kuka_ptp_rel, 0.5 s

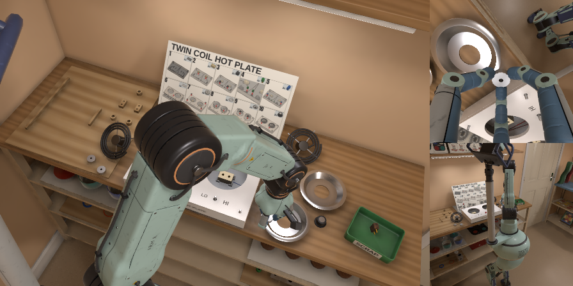R joints 36 13 120 6 40 -150, 315 -237 90, 0 -1 -100, -34 94 -1, 21, tips 0 -19 146, 16 9 146, -16 9 146. Torso joints 275. Base. Camera -177 -218 1030, 57 17 -80, 35 -94 5

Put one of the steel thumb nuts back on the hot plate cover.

PTP_REL {A1 -10.99, A2 -7.77, A3 5.37, A4 -2.18, A5 1.61, A6 -10.73}
GRIP(6.7)
